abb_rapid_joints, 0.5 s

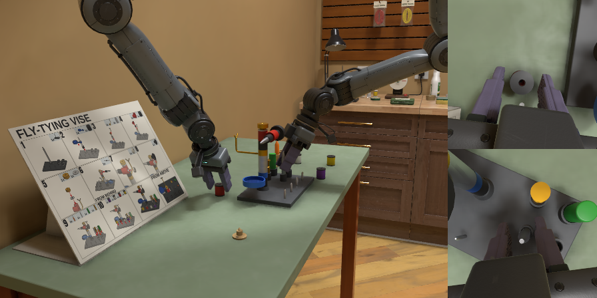R joints 7 23 -60 90 -32 -39 13, 270 31 64, 9 48 -87, 98 -18 0, 31. L joints 17 57 -88 97 1 -20 45, 266 232 32, 32 -34 -88, -73 -68 0, 44. Torso joints 706. Base. Camera -839 594 424, 92 -32 -24, -33 -94 -3
T_ROB_R: MoveAbsJ [6.9,23.1,-59.7,90.4,-31.7,-38.5,13.1], vmax, fine, tool0;
T_ROB_R: g_MoveTo 31.4;
T_ROB_L: MoveAbsJ [16.9,56.8,-88.5,96.9,1.3,-19.9,44.9], vmax, fine, tool0;
T_ROB_L: g_MoveTo 43.5;
Set_torso [706.4];
Set_base [0.0,0.0,0.0];

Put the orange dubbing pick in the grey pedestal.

T_ROB_R: MoveAbsJ [5.4,30.4,-54.3,98.1,-36.4,-37.8,19.3], vmax, fine, tool0;
T_ROB_L: MoveAbsJ [17.0,56.9,-88.4,97.0,1.3,-19.9,44.9], vmax, fine, tool0;
